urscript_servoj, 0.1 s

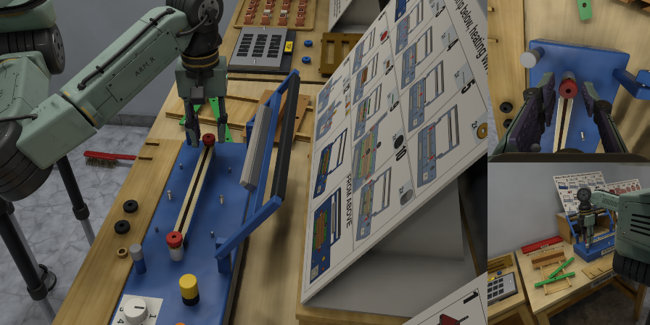R joints 73 88 -66 122 101 -112 -46, 601 -101 115, 1 -1 -100, 99 12 1, 36. Torso joints 604. Base. Camera 793 -821 660, -13 76 -64, 99 14 -4
servoj([1.2720, 1.5323, -1.1525, 2.1326, 1.7549, -1.9471, -0.8035])
rq_move(179)
set_torso([0.604])
set_base([0.000, 0.000, 0.0000])

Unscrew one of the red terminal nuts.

servoj([1.2756, 1.5467, -1.1619, 2.1299, 1.7637, -1.9359, -0.5413])
